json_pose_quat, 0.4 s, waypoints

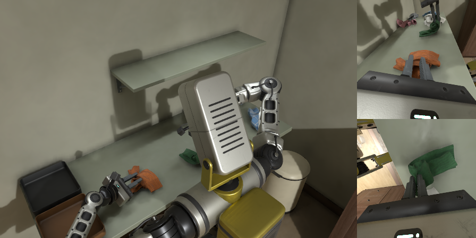R 315 -186 65, -18 2 -98, 98 -10 -18, 7. L 380 102 60, 20 -94 -28, -91 -8 -40, 17. Base. Camera -303 468 917, 61 -52 -60, -65 -76 0
{"right": {"position": [0.315, -0.186, 0.065], "rotation": [0.067, -0.738, -0.669, 0.059], "gripper": 0.007}, "left": {"position": [0.380, 0.102, 0.060], "rotation": [0.268, 0.499, -0.624, 0.539], "gripper": 0.017}, "base": [0.000, 0.000, 0.000]}

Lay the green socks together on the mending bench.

{"right": {"position": [0.349, -0.184, 0.066], "rotation": [0.207, -0.685, -0.669, 0.200], "gripper": 0.004}}
